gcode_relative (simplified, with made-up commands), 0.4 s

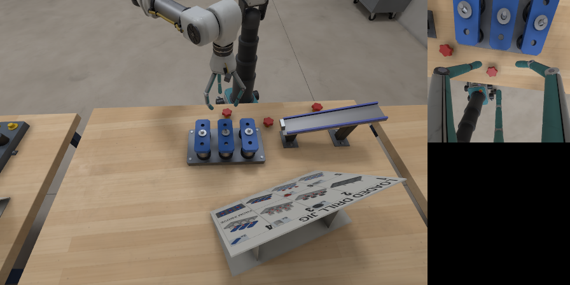R 549 -333 138, 0 0 -100, -59 -81 0, 91, tips 0 -52 199, 45 26 199, -45 26 199. Base. Camera 1067 -494 679, -53 12 -84, 26 96 -3

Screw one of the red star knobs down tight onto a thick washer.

G91 G1 X-19.6 Y19.3 Z-27.8 A-0.2 B-0.1 C37.4 S91.5
